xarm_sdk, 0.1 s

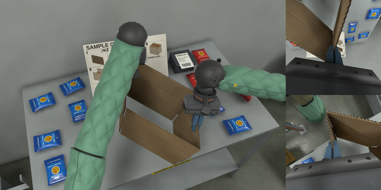R 727 37 347, -29 20 -94, 34 93 10, 3. L 1004 185 437, 36 -1 -93, 34 93 12, 3. Base. Camera 396 385 1110, 55 -24 -80, -39 -92 2
right.set_servo_cartesian([726.5, 37.0, 346.6, 174.0, -19.7, 161.9])
right.set_gripper_position(24)
left.set_servo_cartesian([1003.8, 184.5, 437.1, 172.7, 19.7, 157.5])
left.set_gripper_position(22)
base.move(0.0, 0.0, 0.0)

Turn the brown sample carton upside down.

right.set_servo_cartesian([724.2, 43.6, 346.4, 173.9, -21.5, 161.9])
right.set_gripper_position(3)
left.set_servo_cartesian([1012.8, 176.6, 428.9, 174.1, 18.8, 158.0])
left.set_gripper_position(3)
base.move(-0.1, 0.0, 0.0)
